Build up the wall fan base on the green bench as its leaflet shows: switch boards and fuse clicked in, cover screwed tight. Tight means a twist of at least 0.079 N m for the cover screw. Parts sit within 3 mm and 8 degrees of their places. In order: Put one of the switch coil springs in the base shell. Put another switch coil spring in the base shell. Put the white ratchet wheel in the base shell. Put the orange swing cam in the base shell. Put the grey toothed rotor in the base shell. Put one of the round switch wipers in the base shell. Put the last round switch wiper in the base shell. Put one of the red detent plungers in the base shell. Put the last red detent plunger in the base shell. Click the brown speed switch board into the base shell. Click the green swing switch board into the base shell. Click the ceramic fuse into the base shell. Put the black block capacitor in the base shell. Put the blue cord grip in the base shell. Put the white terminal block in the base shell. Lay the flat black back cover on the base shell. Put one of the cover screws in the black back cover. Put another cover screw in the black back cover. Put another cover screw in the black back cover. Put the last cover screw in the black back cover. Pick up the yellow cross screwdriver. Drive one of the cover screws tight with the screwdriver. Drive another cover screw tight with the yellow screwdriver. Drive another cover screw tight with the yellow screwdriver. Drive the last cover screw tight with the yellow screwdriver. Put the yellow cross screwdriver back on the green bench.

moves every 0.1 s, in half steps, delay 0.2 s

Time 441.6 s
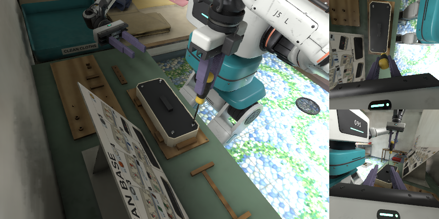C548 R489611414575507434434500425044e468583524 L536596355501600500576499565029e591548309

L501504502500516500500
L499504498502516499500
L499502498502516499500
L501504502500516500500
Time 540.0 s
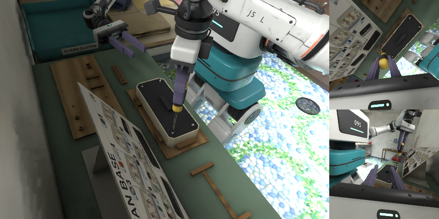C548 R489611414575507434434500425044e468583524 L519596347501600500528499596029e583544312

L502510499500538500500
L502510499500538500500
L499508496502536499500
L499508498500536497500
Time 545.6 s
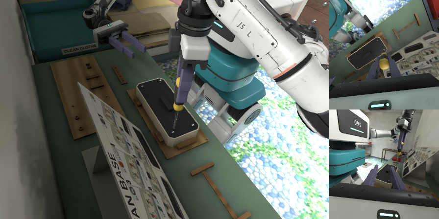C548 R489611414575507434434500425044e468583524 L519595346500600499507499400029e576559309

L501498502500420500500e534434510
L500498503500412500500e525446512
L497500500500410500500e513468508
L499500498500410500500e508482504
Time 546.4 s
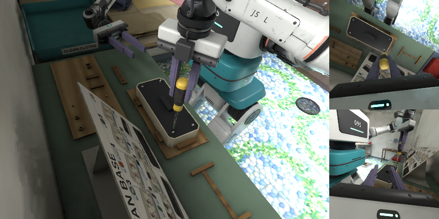C548 R489611414575507434434501425044e468583524 L520595346500600500593500464029e584544312

L501500502500412500500e503484505
L501500502500410500500e502484506
L501500502500410500500e503484508
L500500500500412500500e504484509
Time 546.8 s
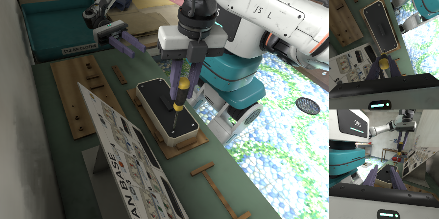C548 R489611414575507434433500425044e468583524 L520595346500600500595500531029e585541313

L498498501500412500500e504484509
L500498500500412500500e505484507
L500500500500410500500e506484508
L499500498502410499500e506484508
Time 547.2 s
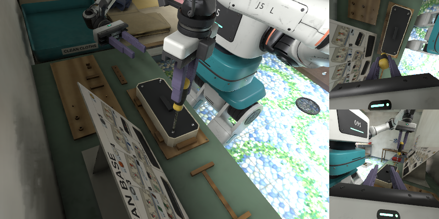C548 R489611414575507434434500425044e468583524 L520595347500600500554500584029e586537314

L499500498502412499500e506484508
L500500500500412500500
L501500502500412500500
L501498502500410500500
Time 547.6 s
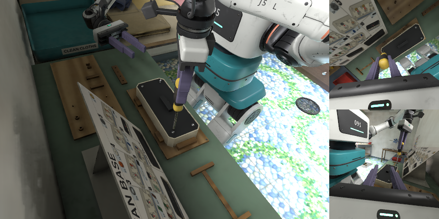C548 R489611414575507434434500425044e468583524 L520595347500600501489499599029e588534316

L500498500500410500500
L500500500500412500500
L500500500500412500500
L500500500500412500500e508478514
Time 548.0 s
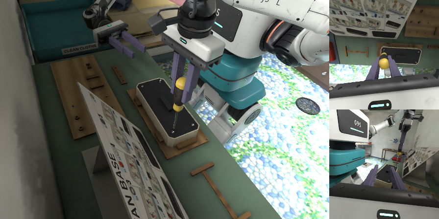C548 R489611414575507434434500425044e468583524 L519595347500600501429499570029e589531318

L500498500500410500500e509476516
L500498500500410500500e509478516
L500500500500432500500
L500500500500468500500
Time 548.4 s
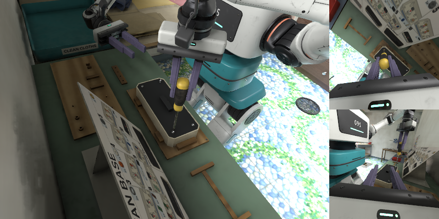C548 R489611414575507434434500425044e468583524 L519595347499600500400499509029e590527320

hold
hold
hold
hold
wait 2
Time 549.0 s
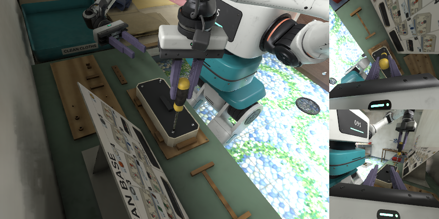C548 R489611414575507434434500425044e468583524 L519595346499600500401499487029e591525322

hold
hold
L498500501
hold
hold
L500498500
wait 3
L500502500
L500504500
L500504500
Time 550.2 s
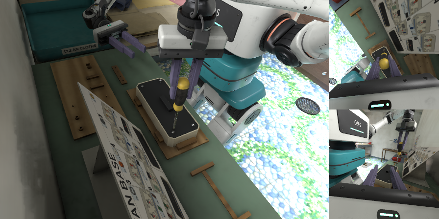C548 R489611414575507434434500425044e468583524 L519595347499600500401499487029e591525322

L500504500
L500506500
L500506500
L500506500
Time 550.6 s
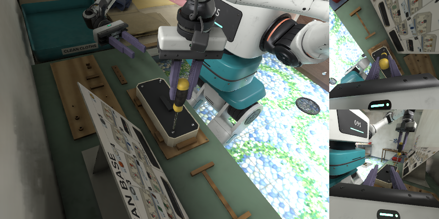C548 R489611414575507434434500425044e468583524 L519596347499600500401499487029e590525322

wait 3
L500504500
hold
hold
L500506500
L500508500
hold
L500508500500512500500
L500508500500534500500
L500508500500552500500
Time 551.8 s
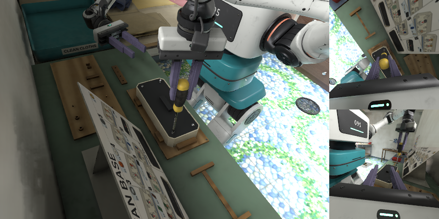C548 R489611414575507434434500425044e468583524 L519596347499600500401499488029e590525322

L500508500500558500500
L499508498502558499500
L499508498502556499500
L503508498501556502500
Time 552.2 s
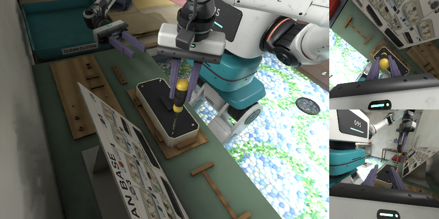C548 R489611414575507434434500425044e468583524 L519597347499600500402499520029e590528320

L503508498501558502500
L500508500500558500500
L498508501499558498500
L500508500500558500500
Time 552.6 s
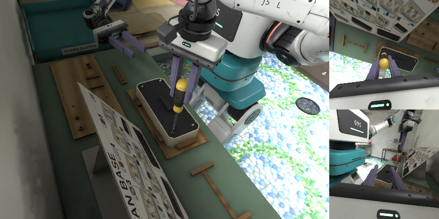C548 R489611414575507434434500425044e468583524 L520597347499600501420499559029e589532317

L499508498502558499500
L499508498502556499500
L500508500500556500500
L500508500500558500500
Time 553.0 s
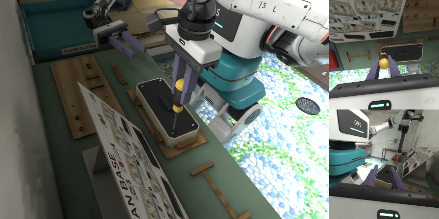C548 R489611414575507434434500425044e468583524 L520597347500600501452499588029e588535315

L502508499500558500500
L502508499500558500500
L502508499500558500500
L499508496502558499500
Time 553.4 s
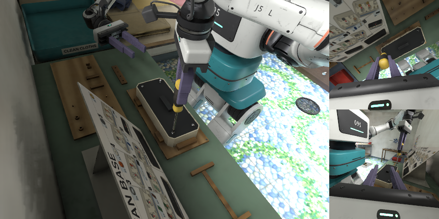C548 R489611414575507434434500425044e468583524 L520597347500600500493500600029e586538314

L499508496502558499500
L502508499500556500500
L503508500498556501500
L498508501499558498500
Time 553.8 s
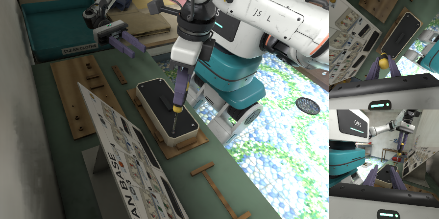C548 R489611414575507434434500425044e468583524 L520597346500600501536499593029e586541312

L498508501499558498500
L502508499500558500500
L502508499500558500500
L499508496502558499500
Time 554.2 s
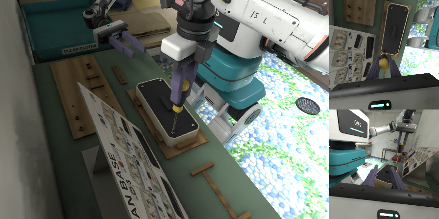C548 R489611414575507434434500425044e468583524 L520597347501600500572500570029e584544312

L498508501499558498500
L502508499500556500500
L502508499500556500500
L502508499500558500500
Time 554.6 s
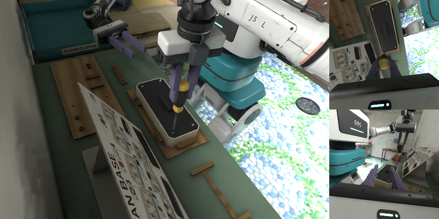C548 R489611414575507434434500425044e468583524 L520597346500600500595499532029e583547311

L498508501499558498500
L498508501499558498500
L502508499500558500500
L499508498502558499500
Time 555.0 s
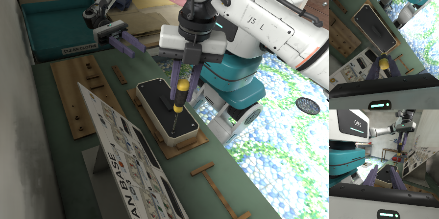C548 R489611414575507434434500425044e468583524 L520597346500600500599500490029e582549310

L500508497502558499500
L502508499500558500500
L502508499500556500500
L498508501499556498500
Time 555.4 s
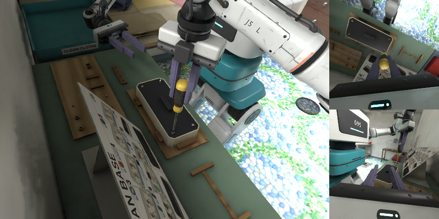C548 R489611414575507434434500425044e468583524 L520597346500600500586500449029e581552310

L498508501499558498500
L502508499500558500500
L502508499500558500500
L502508499500558500500
